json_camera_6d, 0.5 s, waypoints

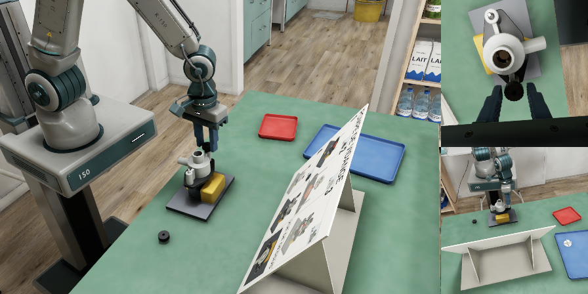R -36 -8 933, 5 81 59, -81 -32 50, 35. Camera 674, -4 -81 -59
{"arm": {"position": [-0.036, -0.008, 0.933], "rotation": [-0.591, 0.495, -0.637, -0.806, -0.316, 0.501], "gripper": 0.035}}

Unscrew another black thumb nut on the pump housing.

{"arm": {"position": [-0.035, -0.008, 0.933], "rotation": [-0.986, -0.063, 0.155, 0.163, -0.586, 0.793], "gripper": 0.035}}
